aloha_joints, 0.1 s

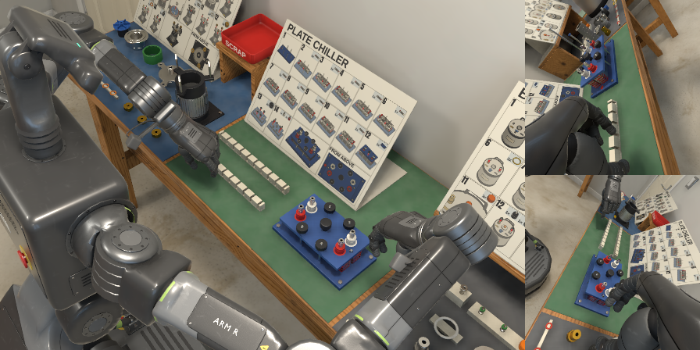R joints 76 71 -52 79 117 -98 -70, 438 -424 214, 0 0 -100, 13 99 0, 41, tips 14 19 124, 24 74 126, 7 75 125, -10 40 66, -21 39 60. L joints 80 50 -88 137 52 -59 23, 350 69 89, 18 7 -98, -39 92 0, 23, tips 15 -20 125, 15 -74 126, 6 -43 74, -10 -40 66, -21 -39 60. Torso joints 248. Base. Camera -105 -747 1103, 41 53 -75, 79 -61 0
[1.399, 0.865, -1.543, 2.391, 0.916, -1.035, 0.404, 0.24, 0.015, -0.020, 0.125, 0.015, -0.074, 0.126, 0.006, -0.043, 0.074, -0.010, -0.040, 0.066, -0.021, -0.039, 0.060, 1.325, 1.246, -0.905, 1.377, 2.036, -1.716, -1.219, 0.42, 0.014, 0.019, 0.124, 0.024, 0.074, 0.126, 0.007, 0.075, 0.125, -0.010, 0.040, 0.066, -0.021, 0.039, 0.060, 0.248, 0.000, 0.000, 0.000]

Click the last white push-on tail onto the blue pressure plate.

done
